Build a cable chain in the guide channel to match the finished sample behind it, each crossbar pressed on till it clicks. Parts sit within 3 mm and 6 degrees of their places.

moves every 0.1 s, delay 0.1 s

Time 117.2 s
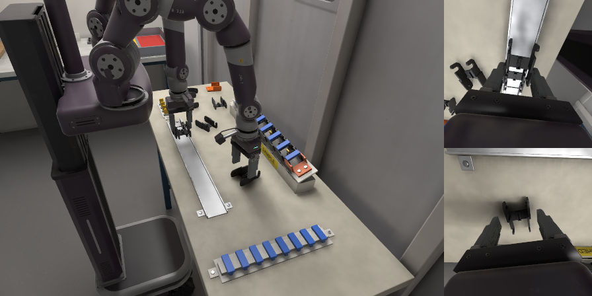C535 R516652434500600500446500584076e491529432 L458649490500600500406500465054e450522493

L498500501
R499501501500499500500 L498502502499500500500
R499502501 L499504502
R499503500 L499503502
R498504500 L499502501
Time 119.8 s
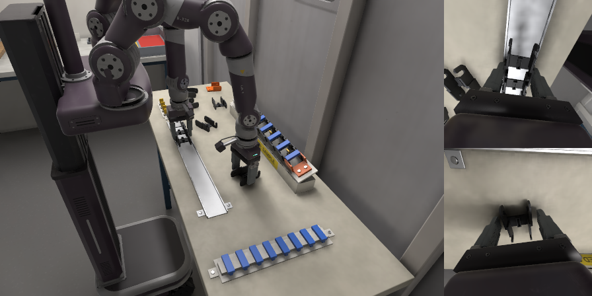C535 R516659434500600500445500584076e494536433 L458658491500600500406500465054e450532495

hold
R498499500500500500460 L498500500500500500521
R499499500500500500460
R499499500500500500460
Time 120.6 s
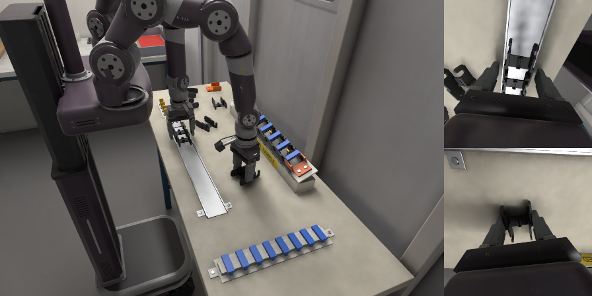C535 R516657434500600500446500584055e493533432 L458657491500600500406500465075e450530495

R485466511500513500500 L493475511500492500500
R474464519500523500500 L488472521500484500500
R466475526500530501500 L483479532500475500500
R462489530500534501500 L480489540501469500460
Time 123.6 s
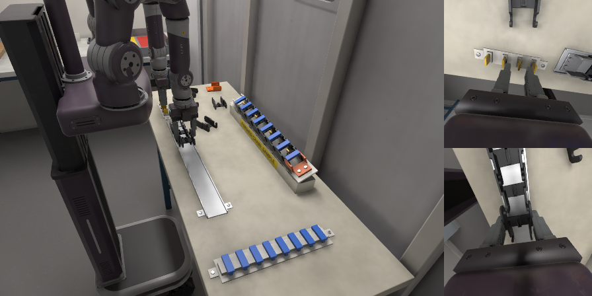C535 R463649476500600500593500536055e459522469 L431651547500600500535500406031e424524541

Re492502489
Re492502490
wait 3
R499501500 L500501499
R499503500 L500502499
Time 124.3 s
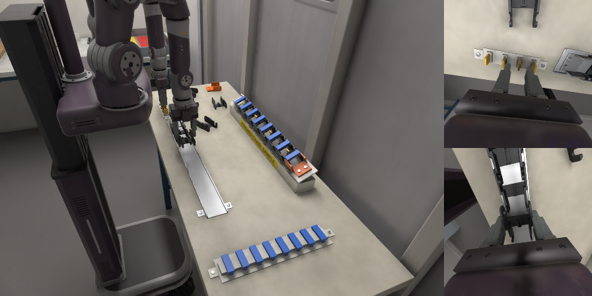C535 R464649476500600500593500536055e459522469 L431651547500600500535500406031e424524541

R500503500 L500503499
R501501500 L500504498
R500501499 L500504498
R500503499 L500504498
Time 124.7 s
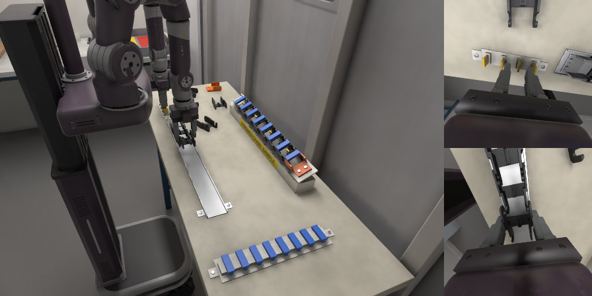C535 R464650477500600500593500536055e459524469 L431653547500600500535500406031e425526541

R500504499 L500504498
R500503500 L499504499
R499504500 L499503499
R499505499 L500504499
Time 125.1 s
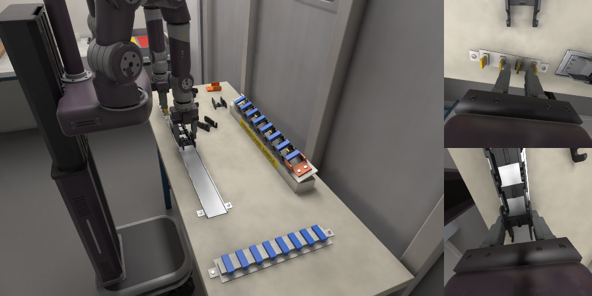C535 R464652477500600500593500536055e459526470 L431655547500600500535500406031e424528541

R500505499 L500504499
R500505500 L500503499
R499505500 L499502499
R499505499
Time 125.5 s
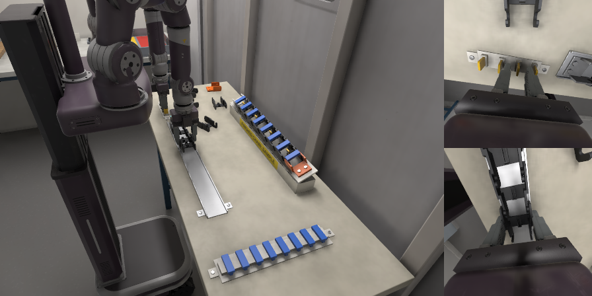C535 R464655477500600500593500535055e459528470 L431657547500600500535500406031e424530541

R499505500
R499505499
R500505499
R500505499
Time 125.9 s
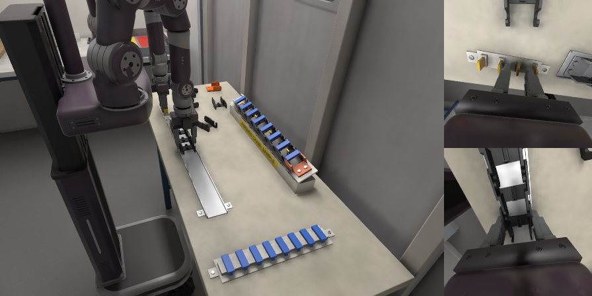C535 R464657476500600500593500536055e459530470 L431657547500600500535500406031e424530541

R500504499
R500499499
hold
R499500500
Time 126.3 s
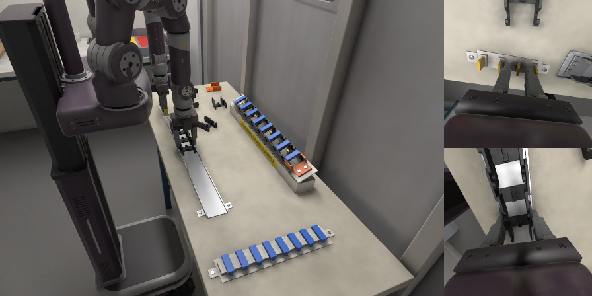C535 R464658476500600500593500535055e459531469 L431657547500600500535500406031e424530541

hold
hold
hold
R499500499500500500521 L499499499500500500468
hold
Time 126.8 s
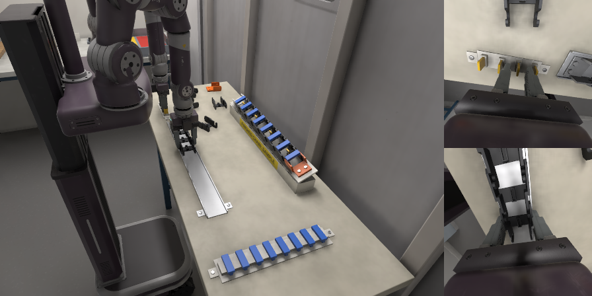C535 R464658477500600500594500535055e459531469 L431657547500600500535500406031e424530541

hold
hold
hold
R500494499 L500494499
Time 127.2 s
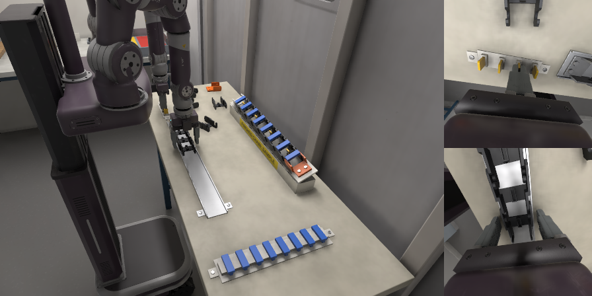C535 R463658477500600500594500535076e459532469 L431657547500600500535500406002e424530541

R499485499 L500485499
R503478489500497500500 L502475495501504501500
R511475475500491500500 L505467489502511501500
R518480459500485500500 L509470479502520501500
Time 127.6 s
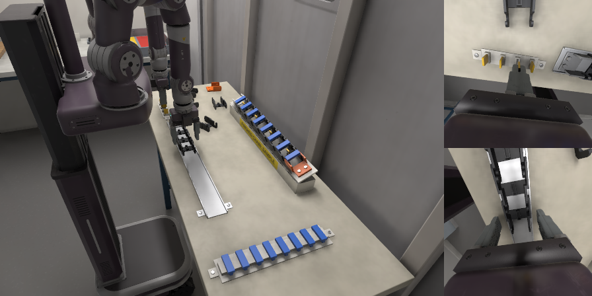C535 R465651474500600500592500539076e459526468 L432649546500600501531501405002e425524540

R523490446500481500488 L513481470501528501500
R525497439500479500500 L517492466500533501500
R524500438499478499500 L519497465499535501500
R522500440499477500500 L519500465499536501500
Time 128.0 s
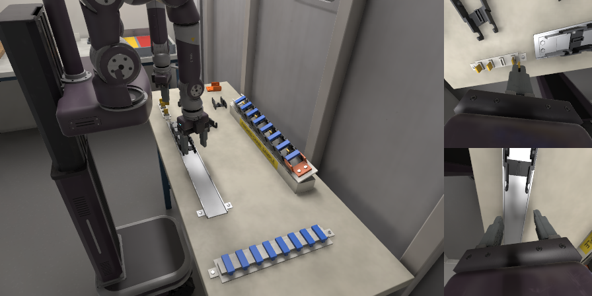C535 R476647447501600501574499567064e470520444 L439642531499600504482504402002e431515527

R524497440499477500500 L518501466499535500500
R525495439499478500500 L517500465499535500500
R524497439498478500500 L517500465499535500500
R523498439498478499500 L517501465499535500500
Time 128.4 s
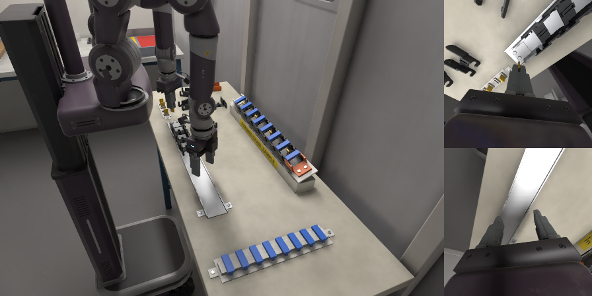C535 R484647425500600502552499586064e478520427 L446642518500600504440503420002e437515517

R521499438498478499500 L518501466499535500500
R519499437498478499500e496503458 L516507470499531501500
R518498437498477500500 L512517476499524501500
R518496432499475500500 L507522485498515500500
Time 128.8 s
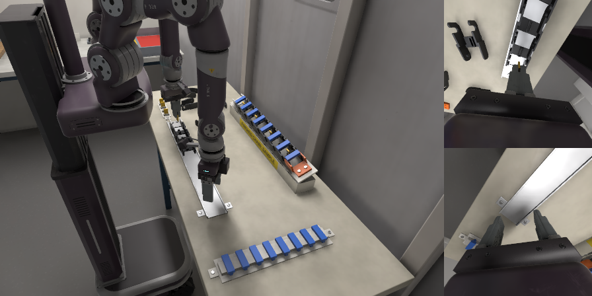C535 R491648400500600500524500597064e483521406 L453645504500600504410502456002e444517505

R518497428500475499500 L502520493496507500500
R513499432499477499500 L499513498
R512499435498478500500 L499505500
R512502441498480500500
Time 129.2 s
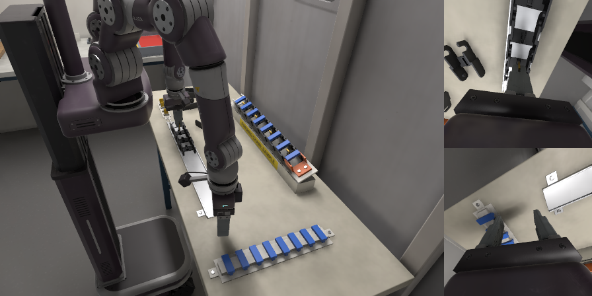C535 R499647367500600501483499599064e478526386 L454652501500600500406500465002e445526504

R510507450498483500500
R507512465498488500500
R503515482499494500500
R501511494499498499500
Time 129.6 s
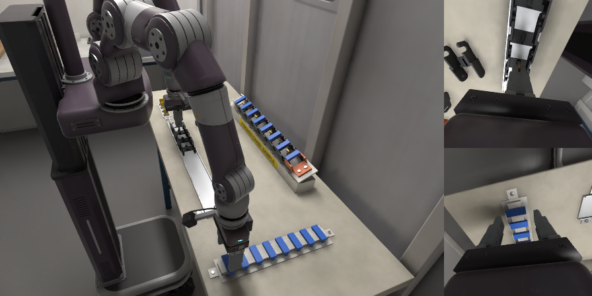C535 R502651352500600501466499594064e478533379 L454652501500600500406500465002e445526504

R499504499
R499500500
hold
hold
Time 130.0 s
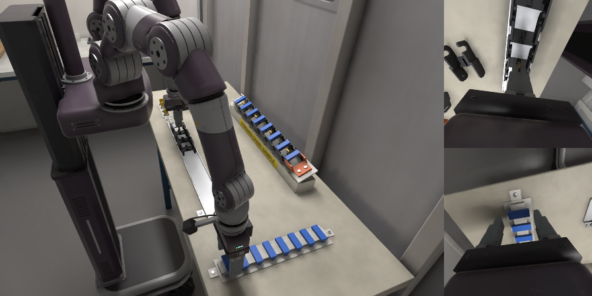C535 R503653351500600500465500594064e478536377 L454652501500600500406500465002e445526504

hold
hold
R499498502 L499500502
hold
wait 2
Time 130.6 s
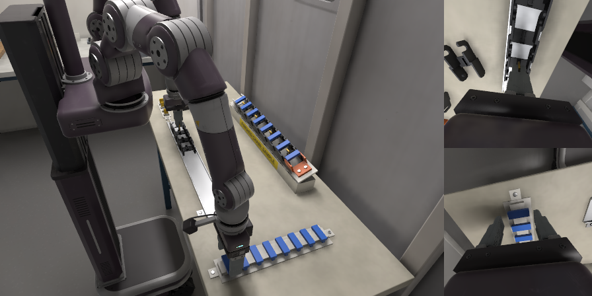C535 R503653351500600500465500594064e478536377 L454652502500600500406500465002e445526504

R499500500
R499501500500499500500 L499501501
R498501500 L498502502
R497502501
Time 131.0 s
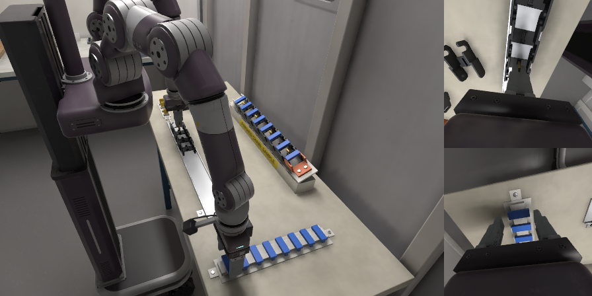C535 R503654351500600500464500593064e478536377 L454653502500600500406500465002e445526504

R496503501
R497504501 L499501501
R499504501 L498503501
R499504501 L499504501
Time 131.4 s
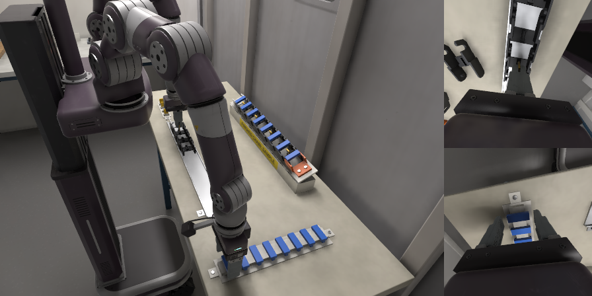C535 R502656351500600500464500593064e478538377 L454654502500600500406500465002e445527504

R499503501 L499503502
R499503501 L499503502
R499503502 L499503501
R499502501
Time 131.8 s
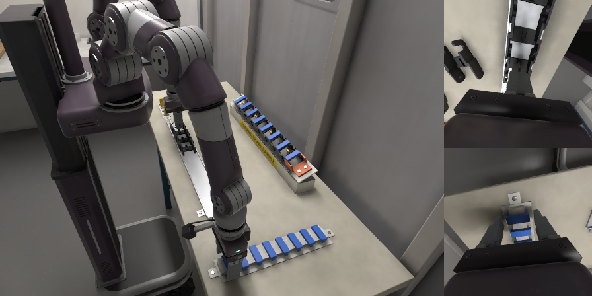C535 R502658351500600500464500593064e478539376 L454655502500600500406500465002e445528505

L499501500
hold
hold
R499499501500499500460 L499500501499499500514
